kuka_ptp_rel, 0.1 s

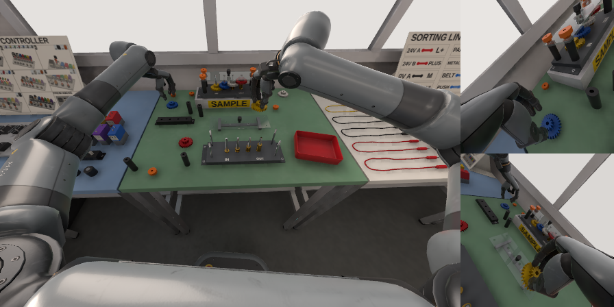R joints 73 61 -55 117 68 -74 47, 588 -67 957, 0 0 -100, 91 42 0, 20, tips 17 29 124, 25 65 124, 6 66 125, -13 42 57. L joints 64 51 -42 60 72 -63 -1, 768 331 865, 0 0 -100, -96 29 0, 33, tips 17 -22 124, 26 -71 125, 6 -72 125, -13 -40 67. Torso joints 501. Base. Camera 126 5 1250, 62 4 -78, 6 -100 0

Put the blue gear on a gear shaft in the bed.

R: PTP_REL {A1 0.43, A2 -0.82, A3 0.21, A4 2.34, A5 0.01, A6 -0.66, A7 1.02}
R: GRIP(5.4)
R: SET_thumb({thumb_x 0.7, thumb_y -1.6, thumb_z 0.1})
L: PTP_REL {A1 -0.02, A2 0.03, A3 0.00, A4 0.08, A5 -0.02, A6 -0.01, A7 0.05}
L: GRIP(33.4)
